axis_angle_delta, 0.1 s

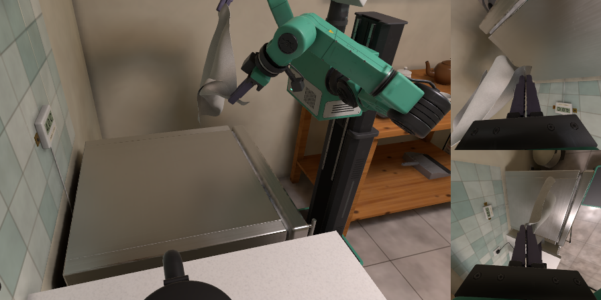R 416 6 439, 49 17 -86, -87 7 -48, 2. L 433 199 263, 35 -54 -76, 52 79 -33, 2. Camera 658 911 598, -23 -80 -55, -96 26 2

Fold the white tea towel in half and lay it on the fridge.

right position: -0.1 0.1 0.4; rotation: 0.15 -0.98 0.10 0.7; gripper: 0.0
left position: 0.0 -0.2 -0.3; rotation: -0.56 0.55 0.62 3.5; gripper: 4.0
